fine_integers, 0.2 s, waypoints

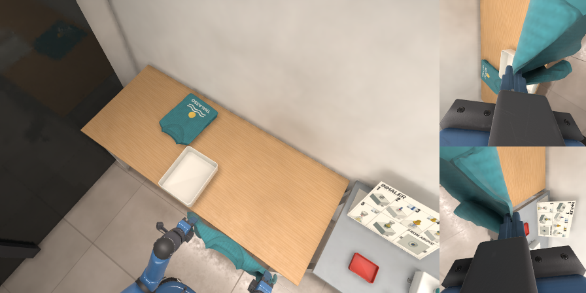R 570 -187 1220, 67 0 -74, 74 0 67, 3. L 571 186 1224, 67 0 -74, -74 0 -67, 3. Base. Camera 495 -14 2388, 34 24 -91, 58 -82 0
57014,-18703,122038,17980,17906,6900,265,57141,18557,122354,-17958,17968,-6891,263,0,0,0

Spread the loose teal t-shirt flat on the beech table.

56941,-18703,120241,17961,17888,6920,0,57073,18556,120509,-17954,17964,-6895,18,15,0,0
